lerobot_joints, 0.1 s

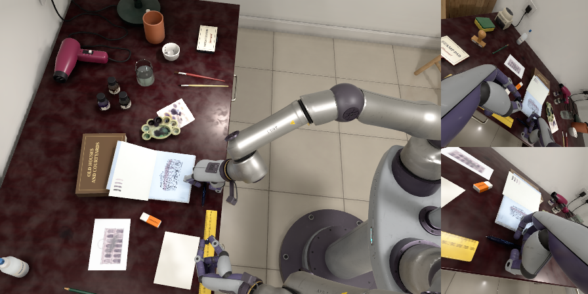R joints -21 70 58 120 -38 -114, 660 42 0, -1 0 -100, 99 -12 -1, 6, tips 17 31 113, 25 71 114, 6 36 99, -11 30 88. L joints 13 29 122 -45 -28 105, 605 252 171, 43 -85 -30, -71 -53 47, 0, tips 17 -39 137, 23 -62 138, 6 -33 85, -11 -29 74. Camera 587 462 1121, 5 -45 -89, -97 -23 7
{"right_j1.pos": -20.9, "right_j2.pos": 70.1, "right_j3.pos": 58.5, "right_j4.pos": 119.6, "right_j5.pos": -37.6, "right_j6.pos": -113.7, "right_grip.pos": 5, "right_thumb_x.pos": 17.2, "right_thumb_y.pos": 31.3, "right_thumb_z.pos": 112.7, "right_index_x.pos": 24.9, "right_index_y.pos": 70.8, "right_index_z.pos": 114.3, "right_middle_x.pos": 5.5, "right_middle_y.pos": 36.2, "right_middle_z.pos": 99.0, "right_ring_x.pos": -10.8, "right_ring_y.pos": 30.2, "right_ring_z.pos": 88.1, "left_j1.pos": 13.0, "left_j2.pos": 28.9, "left_j3.pos": 122.2, "left_j4.pos": -45.0, "left_j5.pos": -27.7, "left_j6.pos": 105.5, "left_grip.pos": 0, "left_thumb_x.pos": 16.6, "left_thumb_y.pos": -39.4, "left_thumb_z.pos": 137.4, "left_index_x.pos": 23.3, "left_index_y.pos": -61.6, "left_index_z.pos": 137.8, "left_middle_x.pos": 5.5, "left_middle_y.pos": -33.1, "left_middle_z.pos": 84.7, "left_ring_x.pos": -11.0, "left_ring_y.pos": -28.6, "left_ring_z.pos": 73.9}

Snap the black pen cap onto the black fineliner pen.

{"right_j1.pos": -20.7, "right_j2.pos": 70.5, "right_j3.pos": 58.5, "right_j4.pos": 118.8, "right_j5.pos": -37.2, "right_j6.pos": -113.0, "right_grip.pos": 5, "right_thumb_x.pos": 17.2, "right_thumb_y.pos": 30.8, "right_thumb_z.pos": 112.4, "right_index_x.pos": 24.8, "right_index_y.pos": 70.9, "right_index_z.pos": 113.6, "right_middle_x.pos": 5.5, "right_middle_y.pos": 36.1, "right_middle_z.pos": 99.0, "right_ring_x.pos": -10.9, "right_ring_y.pos": 29.6, "right_ring_z.pos": 87.5, "left_j1.pos": 13.0, "left_j2.pos": 28.9, "left_j3.pos": 122.2, "left_j4.pos": -45.0, "left_j5.pos": -27.7, "left_j6.pos": 105.5, "left_grip.pos": 0, "left_thumb_x.pos": 17.6, "left_thumb_y.pos": -45.8, "left_thumb_z.pos": 135.8, "left_index_x.pos": 23.4, "left_index_y.pos": -55.9, "left_index_z.pos": 135.9, "left_middle_x.pos": 5.5, "left_middle_y.pos": -32.9, "left_middle_z.pos": 84.8, "left_ring_x.pos": -11.0, "left_ring_y.pos": -28.7, "left_ring_z.pos": 73.3}
